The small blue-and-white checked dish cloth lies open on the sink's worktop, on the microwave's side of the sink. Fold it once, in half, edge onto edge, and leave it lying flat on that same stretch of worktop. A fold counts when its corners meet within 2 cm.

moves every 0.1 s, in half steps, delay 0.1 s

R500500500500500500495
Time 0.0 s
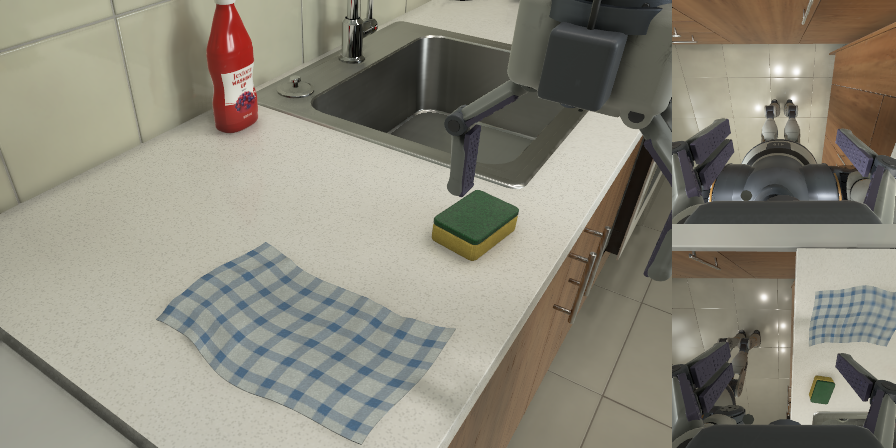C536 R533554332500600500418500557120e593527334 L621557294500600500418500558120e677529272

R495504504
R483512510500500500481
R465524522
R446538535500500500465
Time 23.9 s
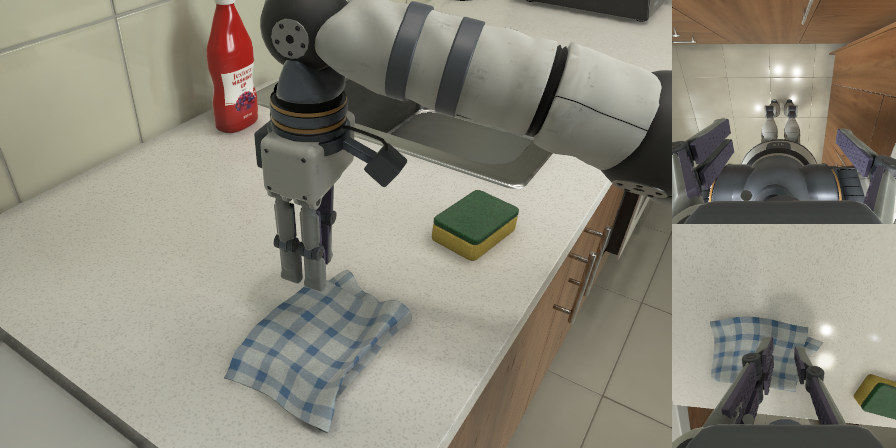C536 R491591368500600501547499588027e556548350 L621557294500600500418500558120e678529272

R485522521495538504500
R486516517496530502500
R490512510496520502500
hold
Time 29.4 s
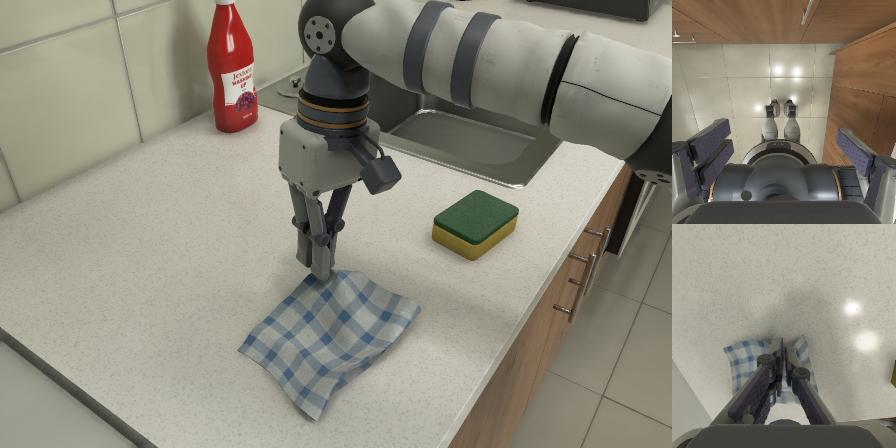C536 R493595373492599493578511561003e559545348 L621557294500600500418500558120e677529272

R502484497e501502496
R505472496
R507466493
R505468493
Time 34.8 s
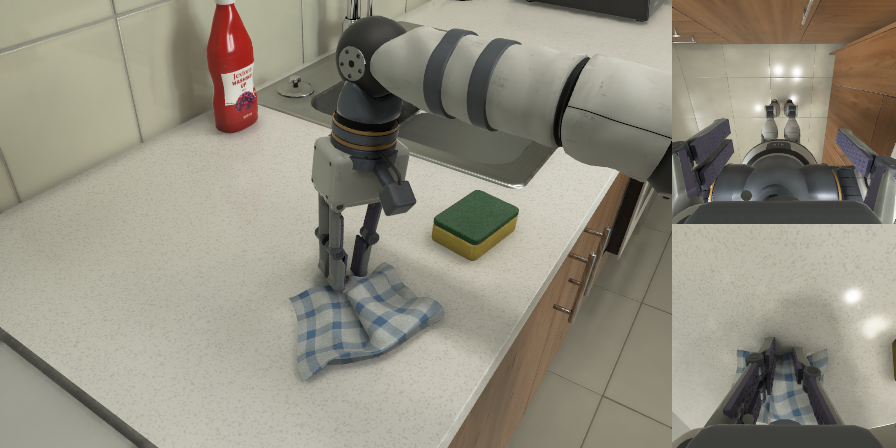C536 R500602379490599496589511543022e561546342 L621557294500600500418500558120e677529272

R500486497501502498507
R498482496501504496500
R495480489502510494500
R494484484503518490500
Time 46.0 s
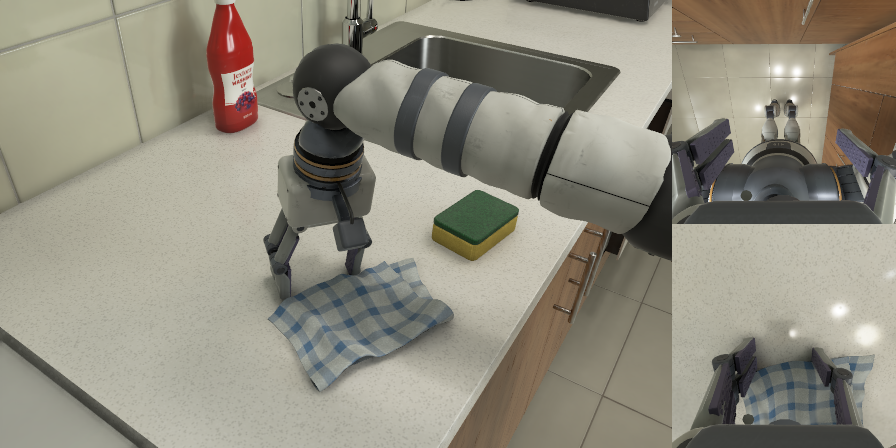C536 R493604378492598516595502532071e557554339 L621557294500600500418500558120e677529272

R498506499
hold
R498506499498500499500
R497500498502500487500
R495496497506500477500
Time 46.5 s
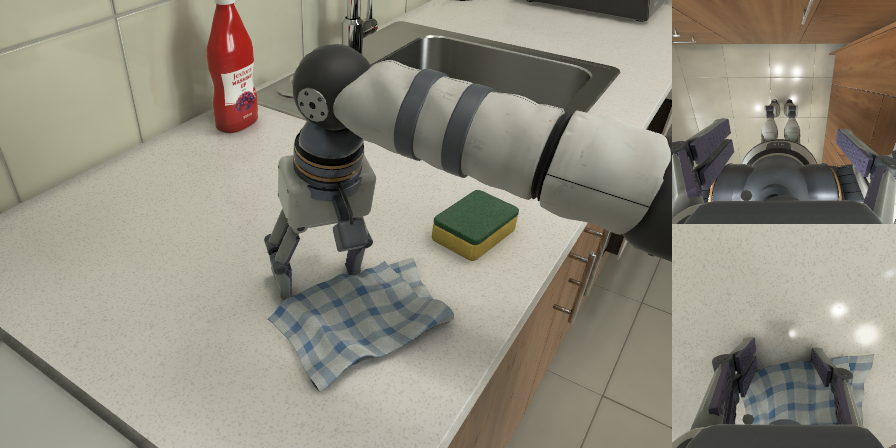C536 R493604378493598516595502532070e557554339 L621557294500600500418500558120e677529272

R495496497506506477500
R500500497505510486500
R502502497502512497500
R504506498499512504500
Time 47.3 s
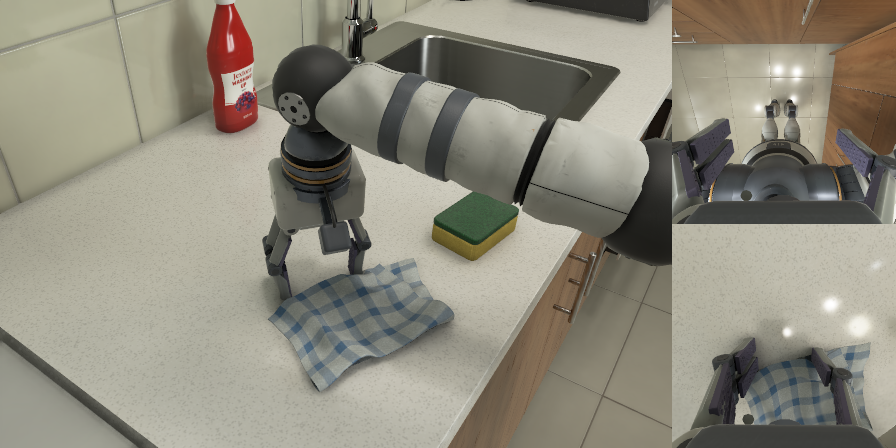C536 R493604377497599517597499523070e555556340 L621557294500600500418500558120e677529272

hold
hold
hold
R495502504502488497500
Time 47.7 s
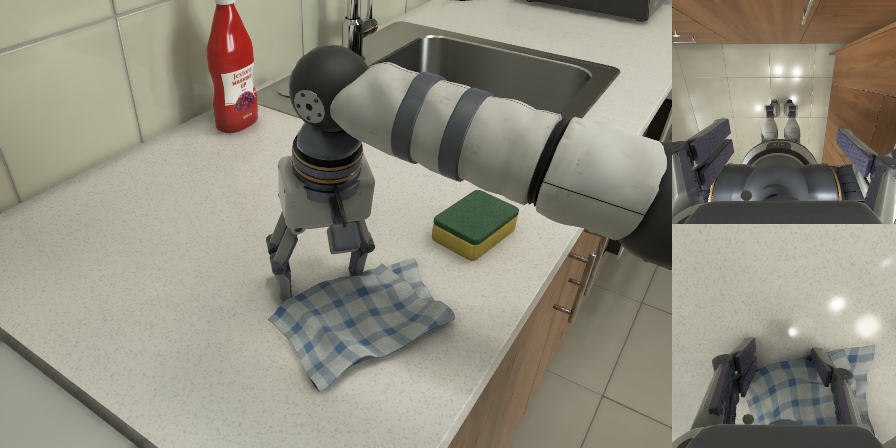C536 R493604377495599516597502524070e556555339 L621557294500600500418500558120e677529272

R493502507503476492500
R490502507503468492500
R490502507503468492500
R490498503506478485500
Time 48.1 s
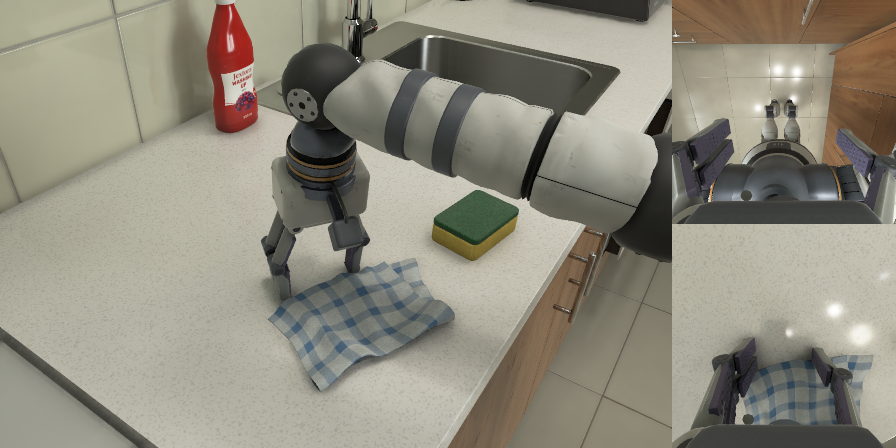C536 R492603378496599517593498536070e555555341 L621557294500600500418500558120e678529272

R493494500512488477500
R496496499511496481500
hold
hold
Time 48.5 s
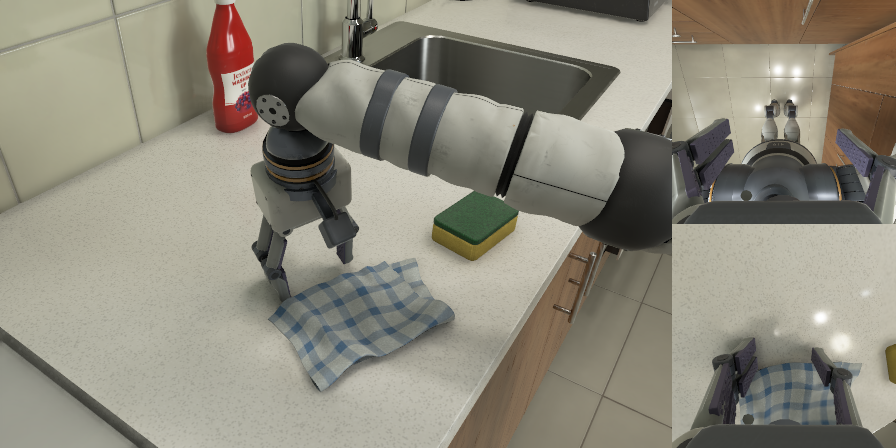C536 R491602378505597522588485545070e552557347 L621557294500600500418500558120e678529272

hold
hold
R504504498501516498500
R509504494501532498500
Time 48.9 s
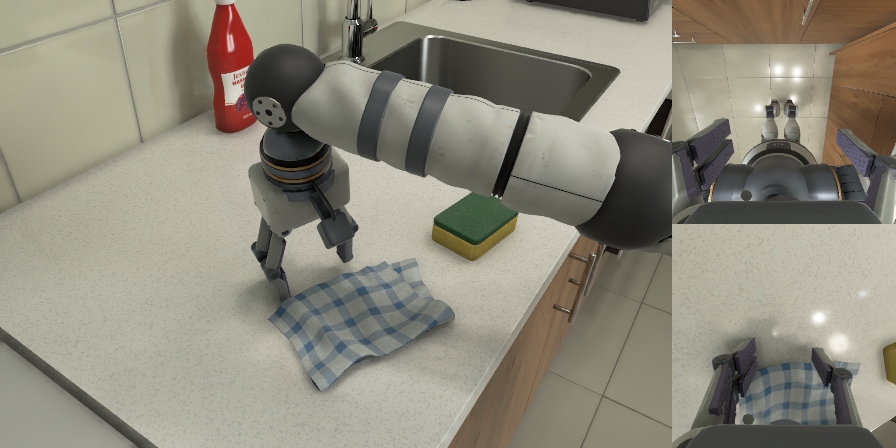C536 R491602378505597522588485545070e551558347 L621557294500600500418500558120e678529272

R510504493501542498500
R510504493499542502500
R508508496497528510500
R507510500497514518500e523492455
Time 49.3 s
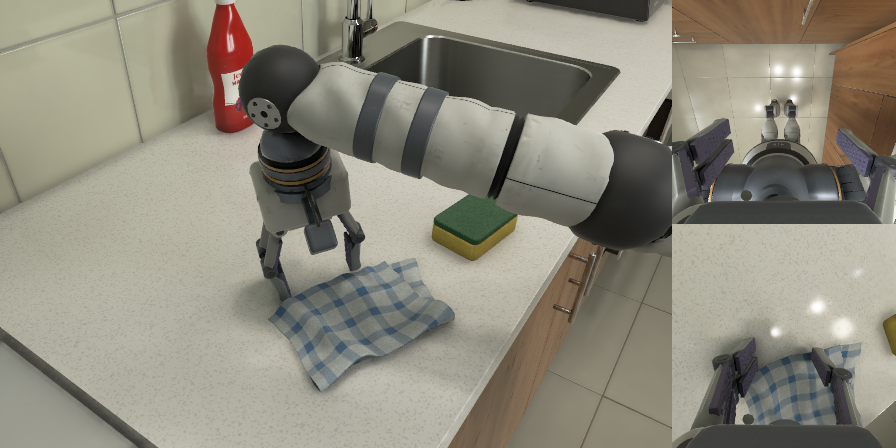C536 R492602377510598520596486523070e551558348 L621557294500600500418500558120e677529272

R506512502497504522500e528492447
R505512503498502520505
R503510502499500512500
R500508503500500503512
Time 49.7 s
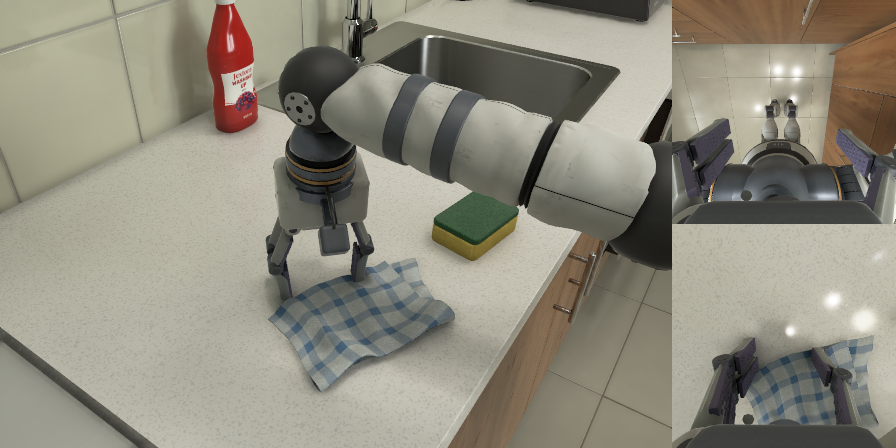C536 R494604377496599516598501517070e556556339 L621557294500600500418500558120e677529272

R499510502
R499506502
hold
hold
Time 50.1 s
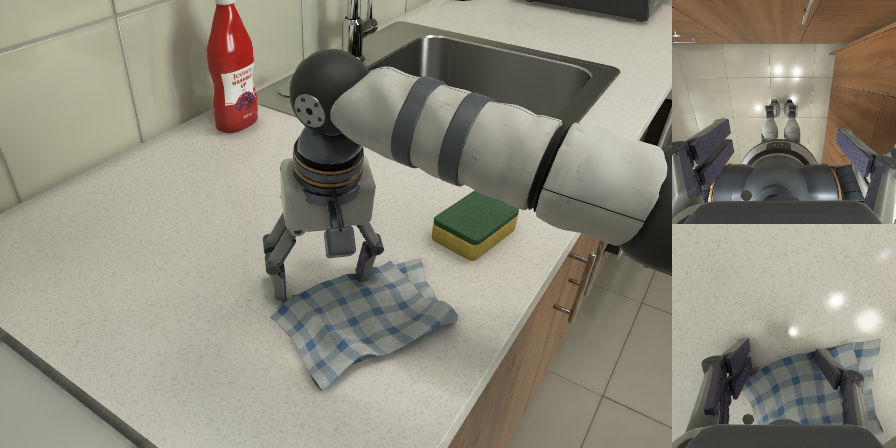C536 R494604377495599516598502517083e556556338 L621557294500600500418500558120e678529272

R499504502500500503500
R499502502501500506494
R502500501
R504500501499500504487
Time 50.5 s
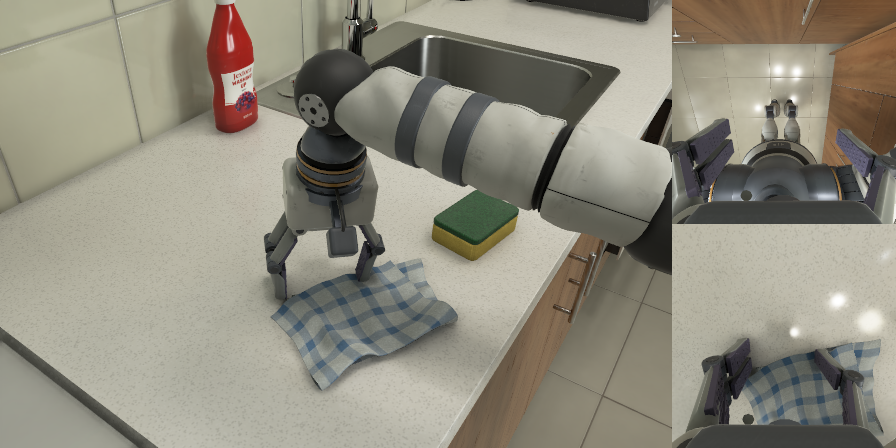C536 R494604377494598517598503517083e557556337 L621557294500600500418500558120e678529272

R506500502
R504502501499500502490
R507502500
R507502500
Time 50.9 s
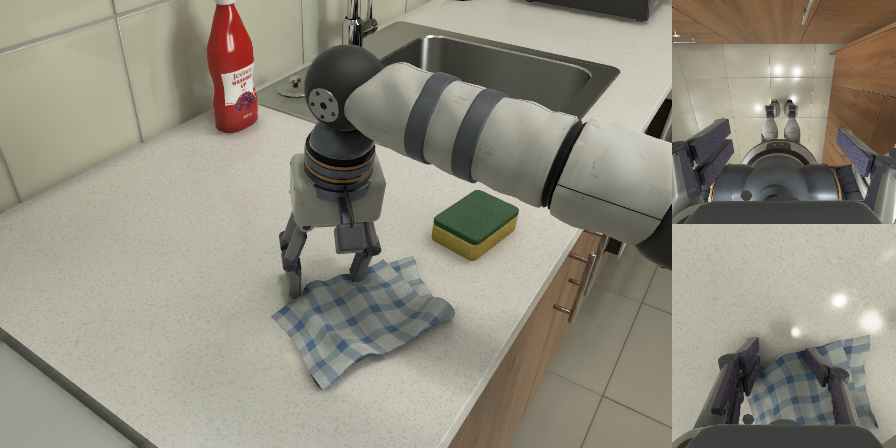C536 R496603377493598516598504517062e558555336 L621557294500600500418500558120e678529272

hold
hold
hold
R496504499500500503508
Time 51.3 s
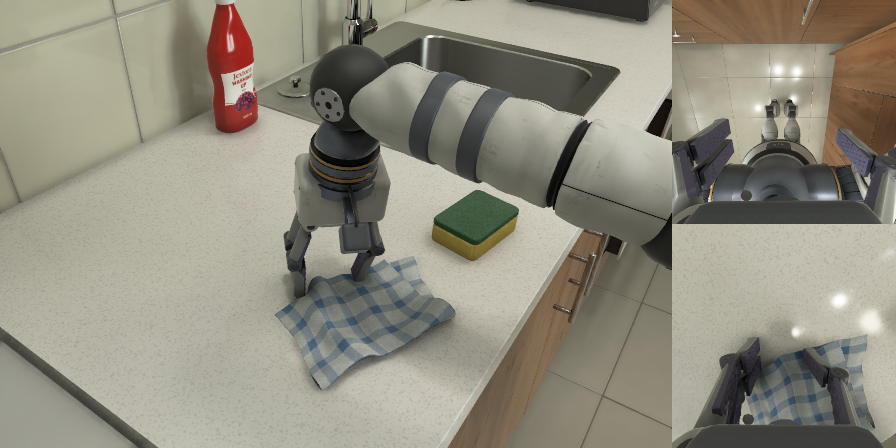C536 R496604377493598516598505517061e559554335 L621557294500600500418500558120e678529272

R494506498500500503516
R491506499
R488508499498500499522
R488506499
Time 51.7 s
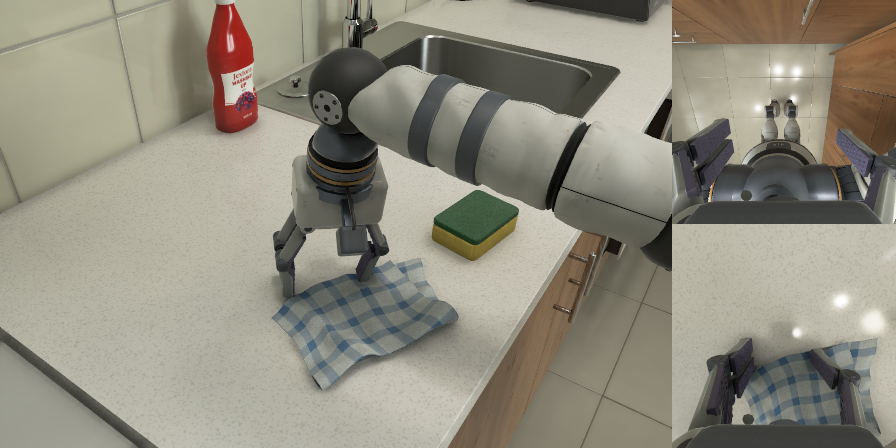C536 R495604377492598516598506517082e559555335 L621557294500600500418500558120e678529272

R490504500
R493504500501500506500
R496502499499500509500
R497502500499500509500
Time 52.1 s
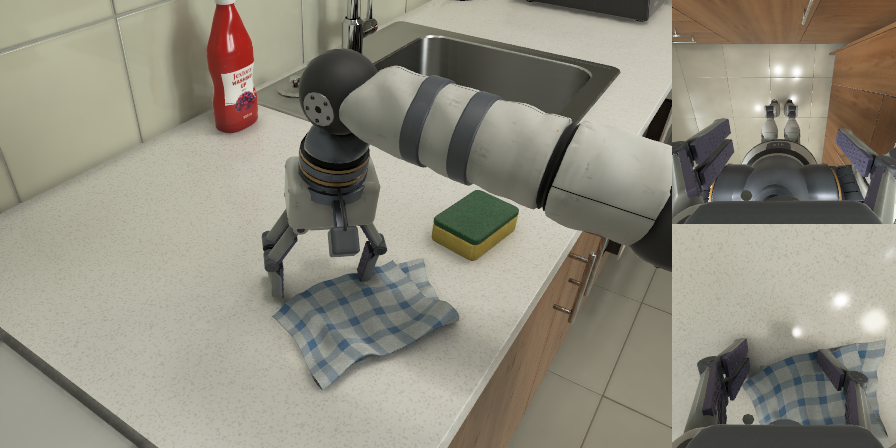C536 R494604377491598516598506517088e558555337 L621557294500600500418500558120e678529272

hold
hold
R496498502502498494487
R497490505503494485477
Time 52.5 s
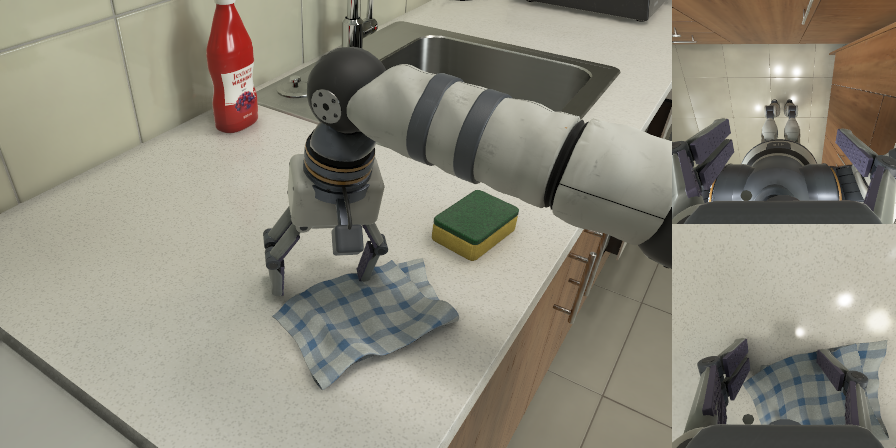C536 R494604377490598516598508517087e559554336 L621557294500600500418500558120e678529272

R493486507503490482500
R488486506503488485500
R488492503503488490500
R490498503502490494500
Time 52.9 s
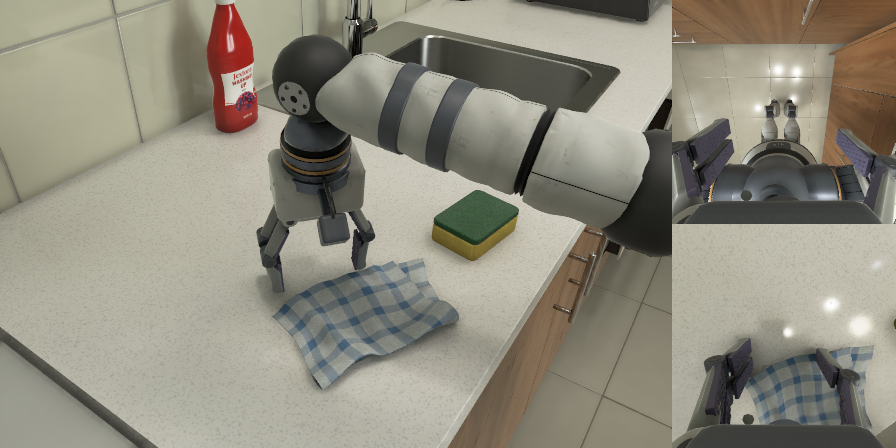C536 R492601378500598518597496524070e555555342 L621557294500600500418500558120e678529272

R494500501500492497500
R500502500
R505502496
R510502493
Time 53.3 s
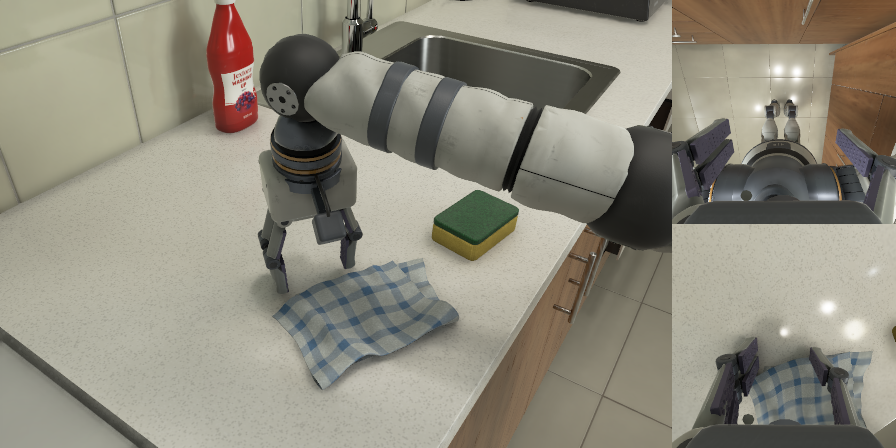C536 R491602378501598518596494528066e553556345 L621557294500600500418500558120e678529272

R512500494
R511500495
R511500495
R512500497
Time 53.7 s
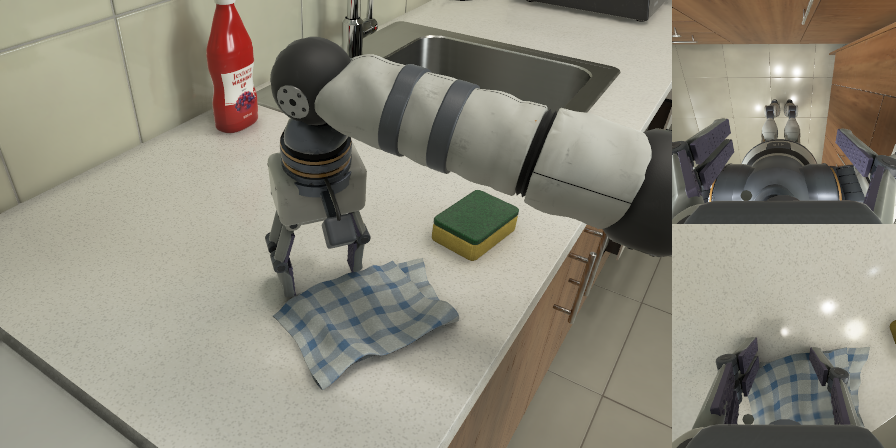C536 R494602377501598518596494528066e555555342 L621557294500600500418500558120e678529272

hold
hold
hold
R502496501500502503500
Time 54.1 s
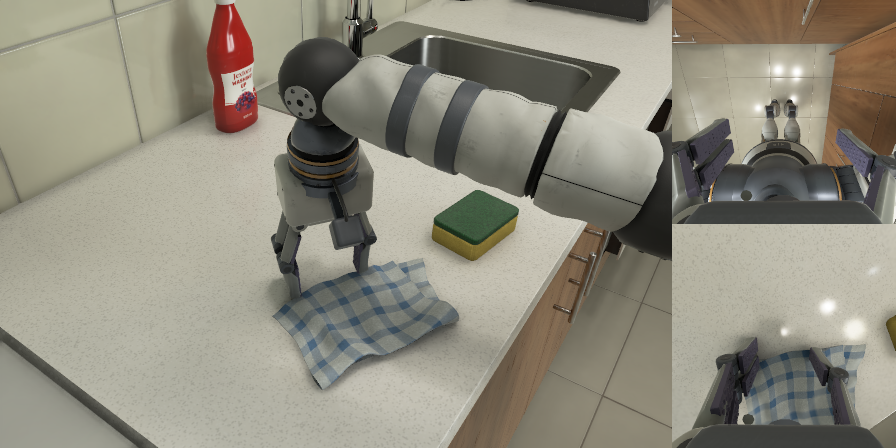C536 R495602377501598518596494528066e556554340 L621557294500600500418500558120e678529272

R504492501499504504500
R504494505499508504500
R501498508499510502500
R500506507
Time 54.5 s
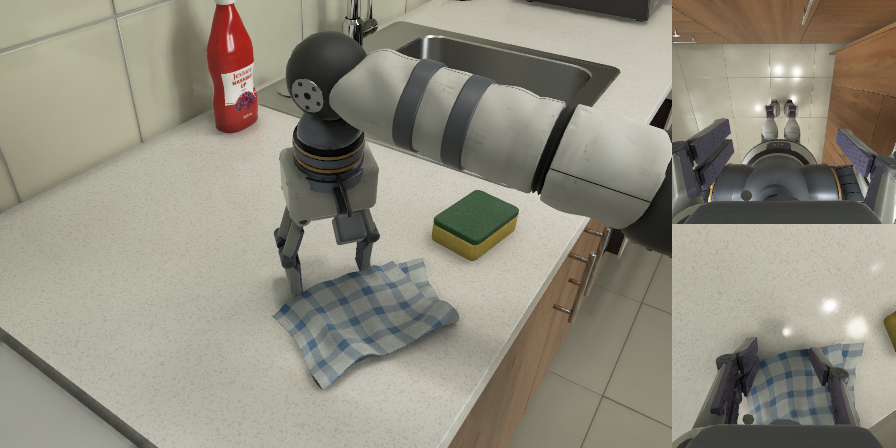C536 R495601377499598518597497524066e557554340 L621557294500600500418500558120e678529272

R499512502500502500500
R500516500500500503500e501510488
R501516498499500504500e504510483
hold
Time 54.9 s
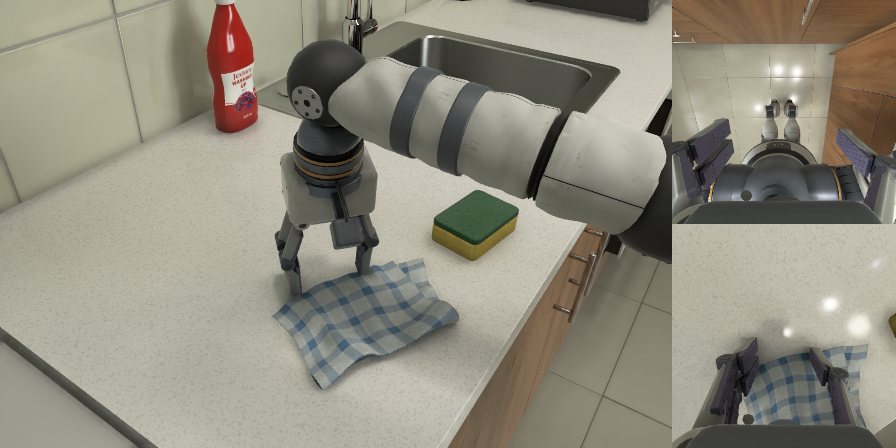C536 R495603378498598517597498522066e556555339 L621557294500600500418500558120e678529272

R502508501
hold
hold
hold
R500506500500500500500
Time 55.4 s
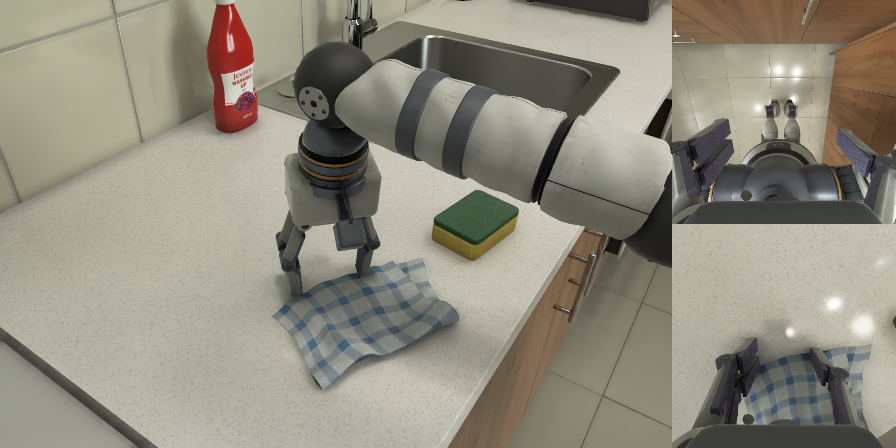C536 R495603378497599517597500522066e557555338 L621557294500600500418500558120e678529272

R500506500500500500503
R503506500
R504506501501500498506
R504508501
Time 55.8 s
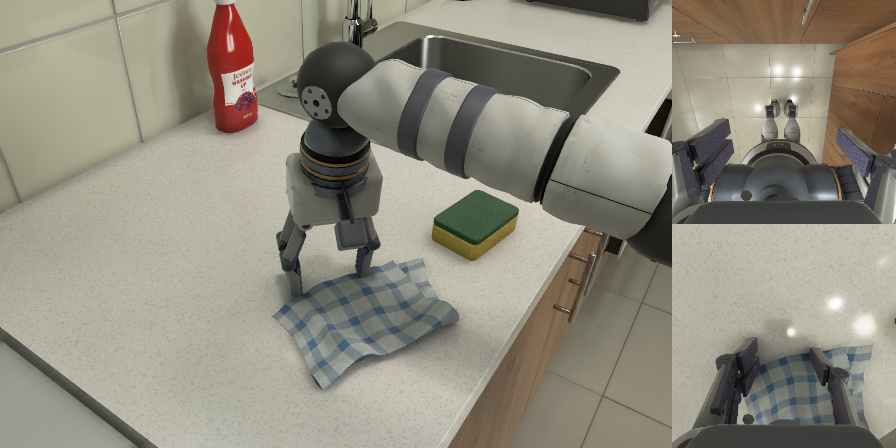C536 R496603378496599516597501522066e557555338 L621557294500600500418500558120e678529272

R504508501501500498506
R504506501
R504506501501500498503
R503506502
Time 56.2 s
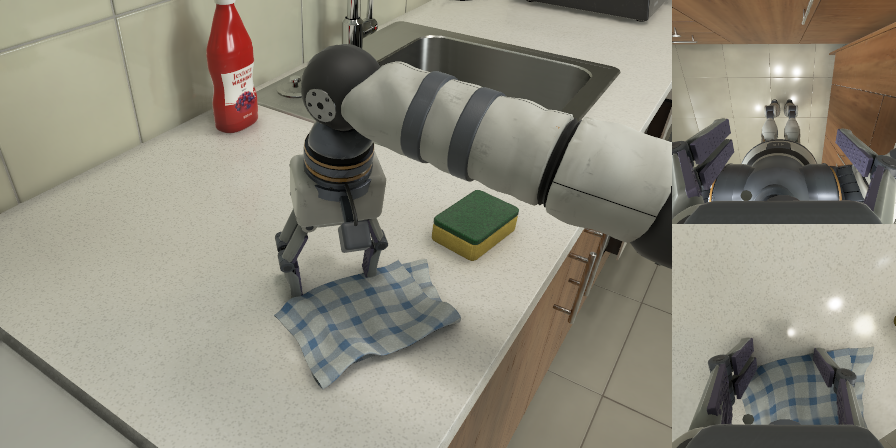C536 R496604378496599517598501522075e558555337 L621557294500600500418500558120e678529272

R503504502
hold
hold
R502506501
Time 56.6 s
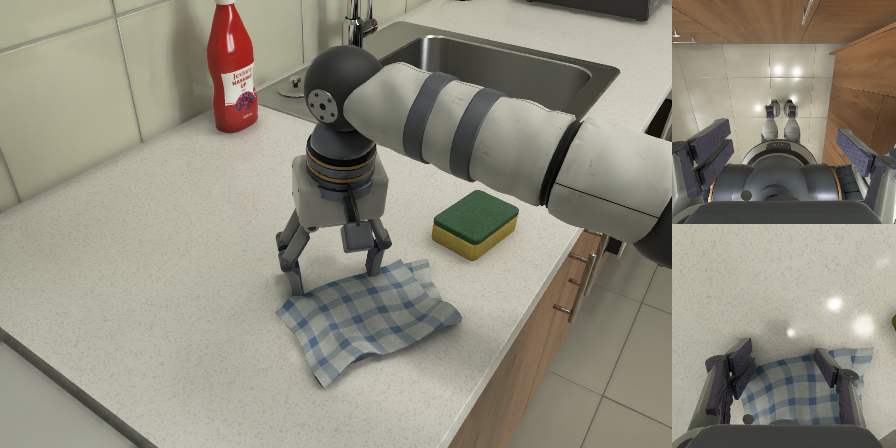C536 R497604378496598517598501522079e558554336 L621557294500600500418500558120e678529272

hold
hold
hold
R502506501500498500503
hold
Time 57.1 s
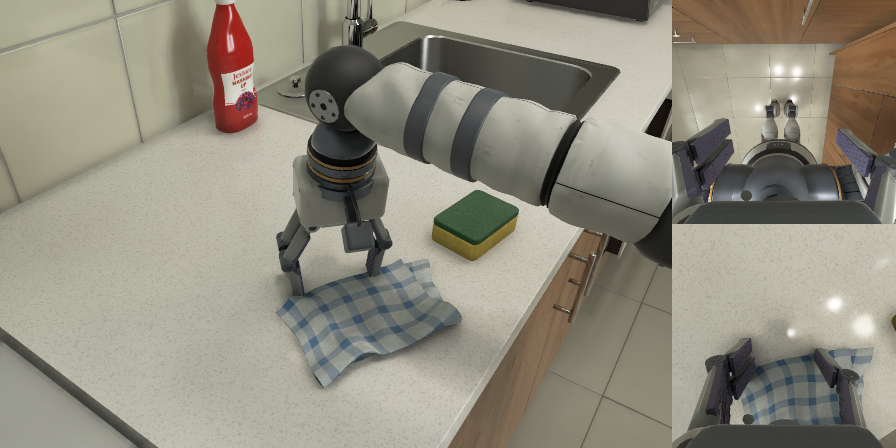C536 R497604378496598517598501522079e558554336 L621557294500600500418500558120e678529272

R503506502501500498505
R503508502
R503508502500500497508
R503506502
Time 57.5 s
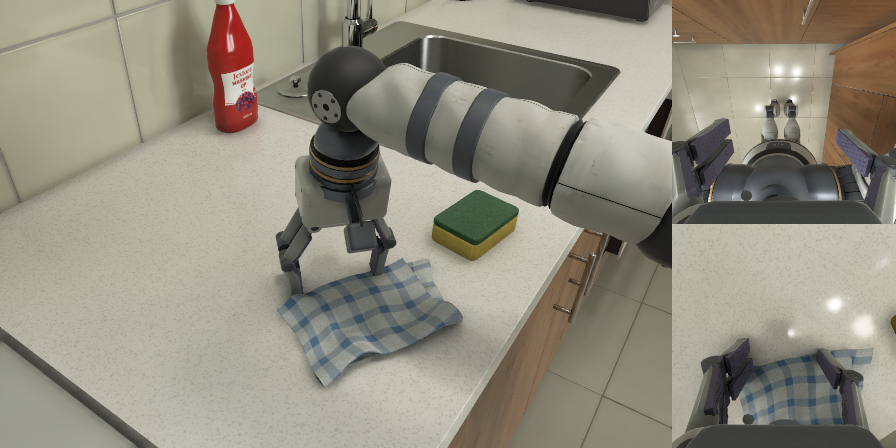C536 R498604379495598517597501522085e558554336 L621557294500600500418500558120e678529272

R503506502500500500503
R506506502
hold
R502504501
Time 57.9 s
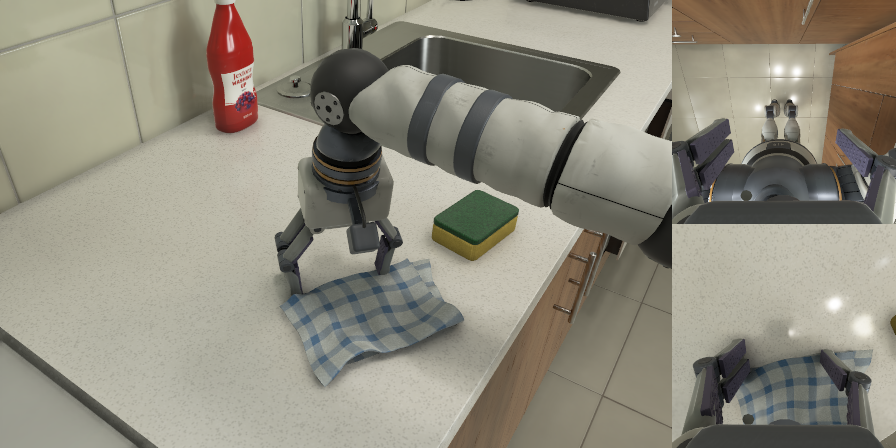C536 R498605379495598517597501522092e559554335 L621557294500600500418500558120e678529272

hold
hold
R503506502501500498503
R503506502501500498505
R505508503
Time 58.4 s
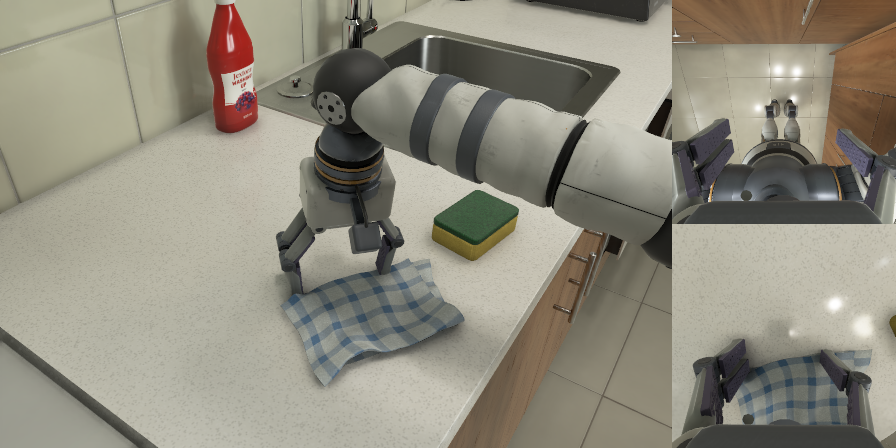C536 R499605379495598517597501522092e559554335 L621557294500600500418500558120e678529272

R505508503500500497508
R506510502
R503506502501500498504
R504506501
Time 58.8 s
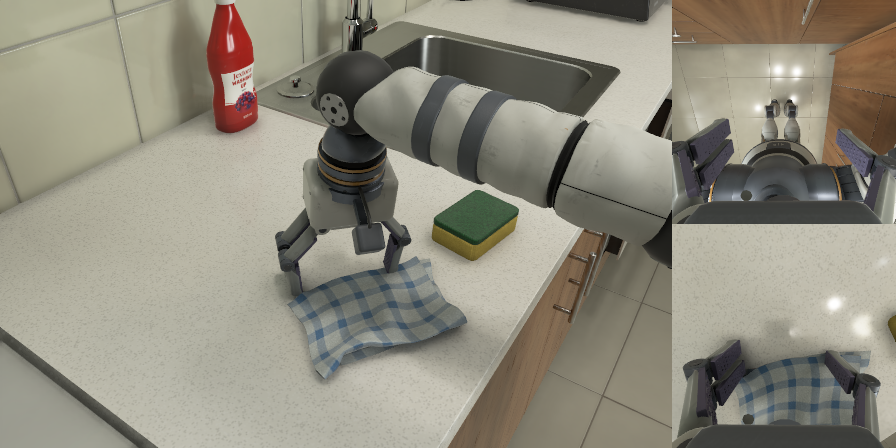C536 R499606380496599516597501522102e559554335 L621557294500600500418500558120e678529272

R504506501500500500503
hold
R503506502
hold
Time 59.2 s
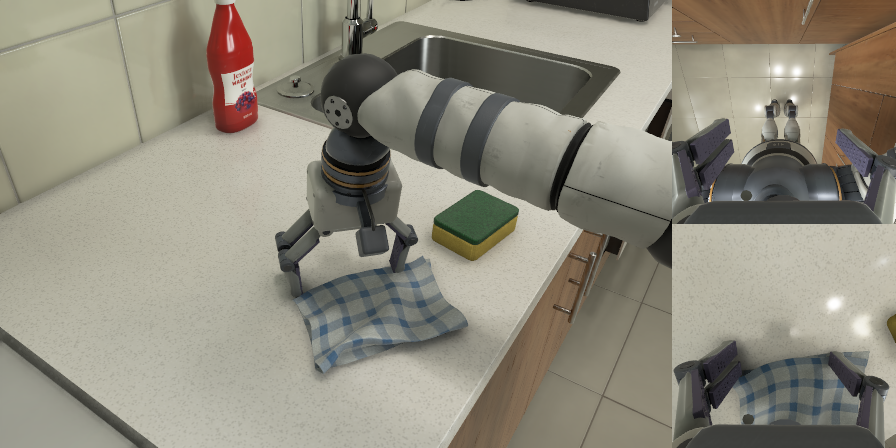C536 R500606380496599517597501522109e560554334 L621557294500600500418500558120e678529272

hold
hold
R502506501
R503506502501500498505
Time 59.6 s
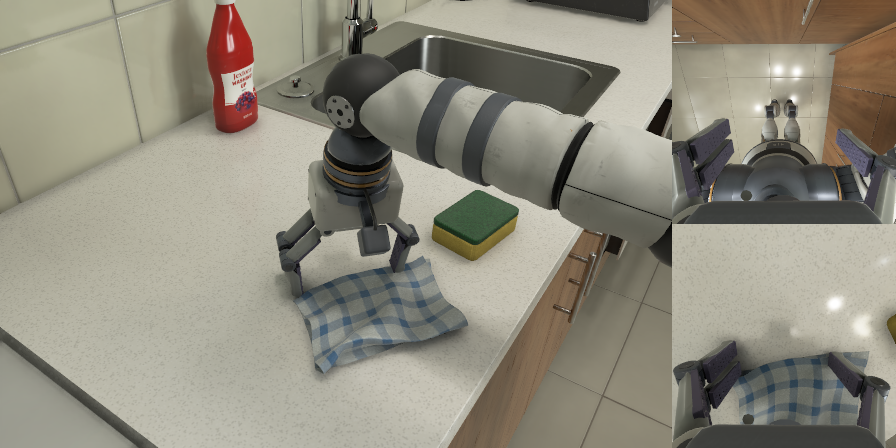C536 R501606380495599516597501522109e560554334 L621557294500600500418500558120e678529272

R505508503
R505510503
hold
R500506500
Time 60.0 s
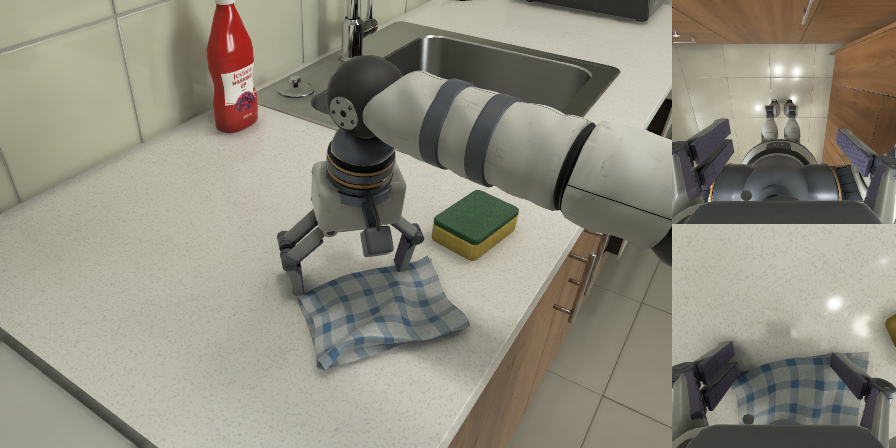C536 R501607380495599516597501522115e560554334 L621557294500600500418500558120e678529272

R500502500
R500498500
R500492500
R501484498
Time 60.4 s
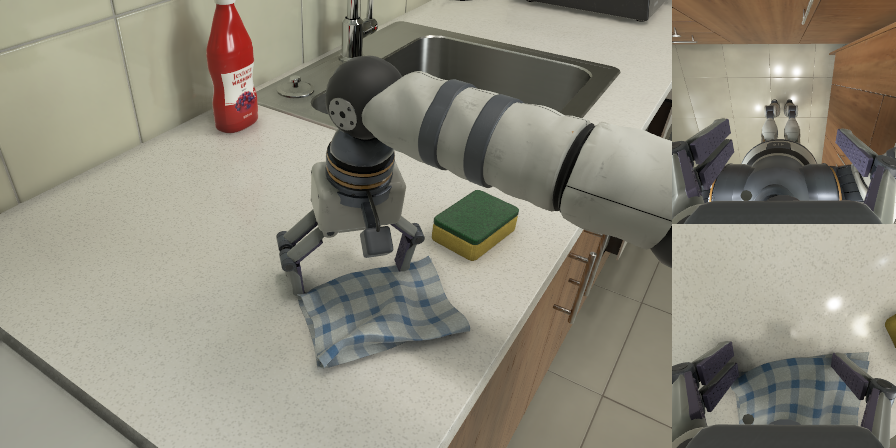C536 R501607380496599517597501522115e560554334 L621557294500600500418500558120e678529272

R502472497
R503458492
R505444489e509482504
R506436485e509482504
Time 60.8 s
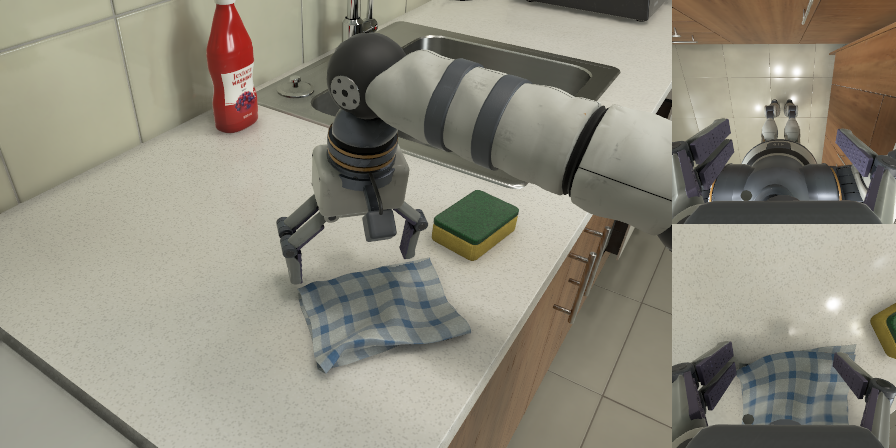C536 R502600379496598517597500522115e561552334 L621557294500600500418500558120e678529272

R508436486
R507440487
R505454489
R503470492
